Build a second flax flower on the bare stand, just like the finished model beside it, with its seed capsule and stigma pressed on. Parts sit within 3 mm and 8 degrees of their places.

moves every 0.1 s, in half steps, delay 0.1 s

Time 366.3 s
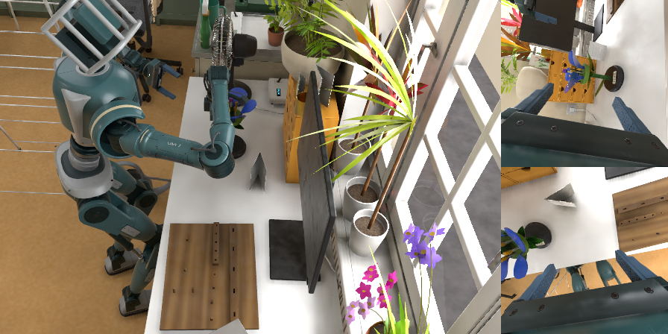C546 R489767554500600500499500400110e492732481 L445788638585524452479597513110e338736685

hold
hold
hold
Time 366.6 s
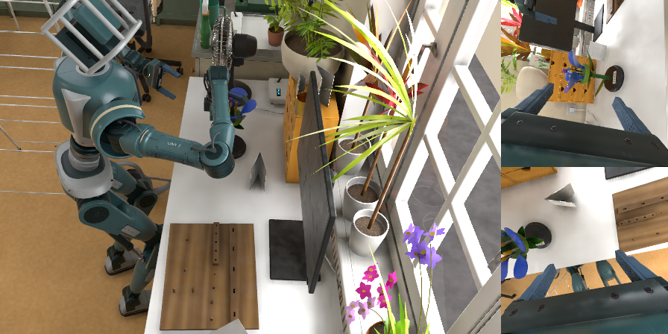C546 R489767554500600500499500400110e492732481 L445788638585524452479597513110e338736685

done
